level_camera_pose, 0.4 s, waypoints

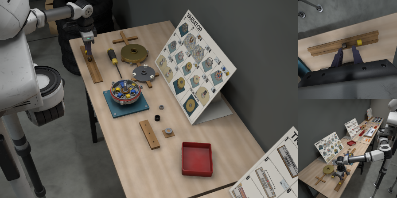R -257 1079 1358, 0 100 0, -33 0 94, 29. Base. Camera 1982, 2 72 70, 100 -3 0
R436770590500600500467500594029 B500500500

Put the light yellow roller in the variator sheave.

R432768599500600500472500596029
